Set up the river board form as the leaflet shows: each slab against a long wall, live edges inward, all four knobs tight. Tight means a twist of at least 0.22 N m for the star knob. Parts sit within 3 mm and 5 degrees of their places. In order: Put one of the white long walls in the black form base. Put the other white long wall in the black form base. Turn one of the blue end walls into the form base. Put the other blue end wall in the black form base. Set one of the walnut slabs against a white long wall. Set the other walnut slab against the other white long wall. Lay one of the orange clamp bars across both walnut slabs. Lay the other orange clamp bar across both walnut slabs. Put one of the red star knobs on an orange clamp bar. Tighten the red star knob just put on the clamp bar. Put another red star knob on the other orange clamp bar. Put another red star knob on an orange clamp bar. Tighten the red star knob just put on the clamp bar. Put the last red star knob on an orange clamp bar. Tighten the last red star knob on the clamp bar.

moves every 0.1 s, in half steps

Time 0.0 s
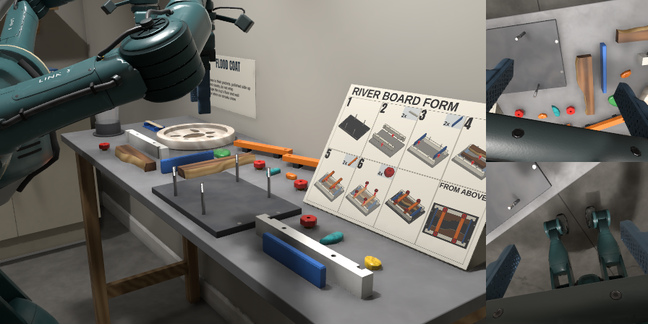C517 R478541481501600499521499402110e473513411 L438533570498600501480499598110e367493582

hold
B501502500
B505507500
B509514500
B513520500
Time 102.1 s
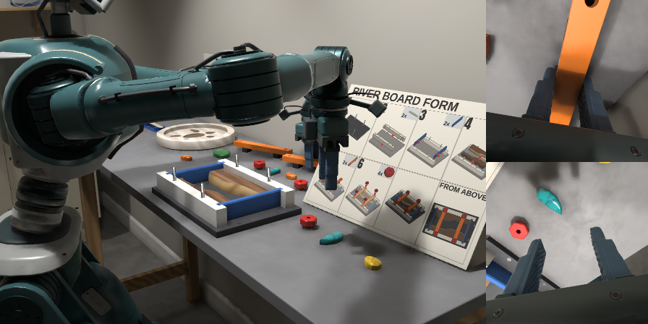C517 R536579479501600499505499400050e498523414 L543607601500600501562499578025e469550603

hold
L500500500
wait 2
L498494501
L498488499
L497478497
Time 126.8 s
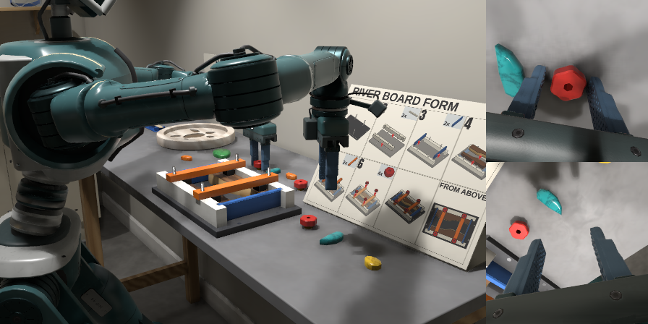C517 R536579479501600499505499400050e498524414 L506608605498600500452499588046e437549629

hold
L500500500500500500460
L500500500500500500460
L500500500500500500460
L500500500500500500465
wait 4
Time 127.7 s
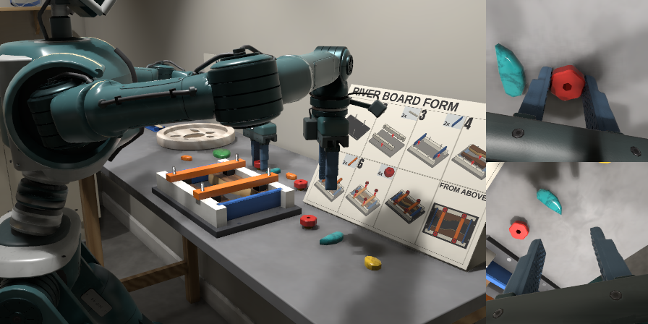C517 R536579479501600499505499400050e498524414 L506608605498600500452499588034e437549629

L500494500
L500488500
L500478500500496500500
L500470500500490500500
L500464500501480502500
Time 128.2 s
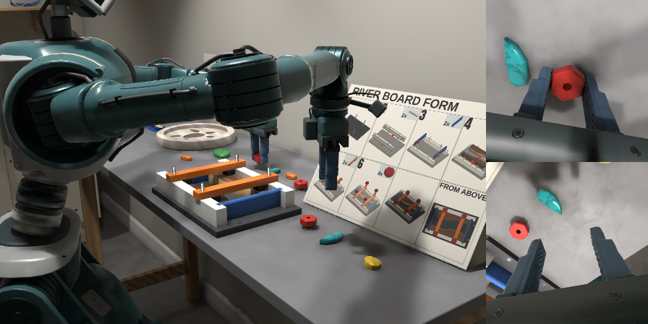C517 R536579479501600499505499400050e498524414 L506603604498600500447499585034e436548630

L499458498501472502500e502480501
L501452498500470500500
L499450496500468500500
L495450491500468500500
L492452486500466500500
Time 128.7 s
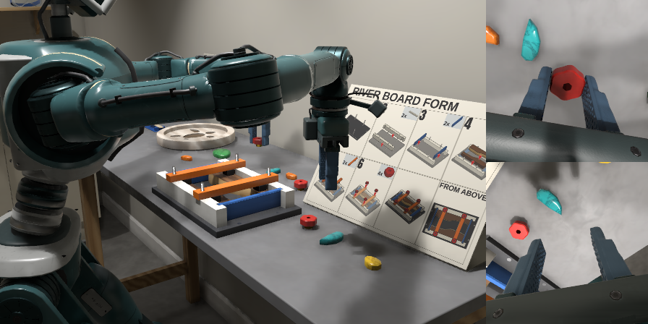C517 R536579479501600499505499400050e498524414 L505590602498600500424499565034e437543630

L490460478500466500500
L488466470500468500500
L486474462500468500500
L484480457500466500500
L481488453500466500500
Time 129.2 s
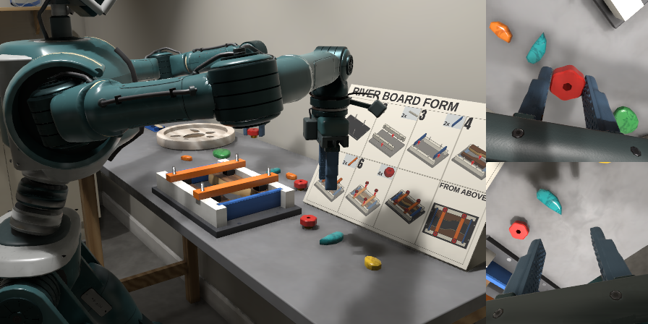C517 R536579479500600499505499400050e498524414 L502582592499600500407499538034e438541630

L479494452500468500500
L479496452499468502500
L479494452499466502500e511494495
L479494452500466500500
L479494452499468498500
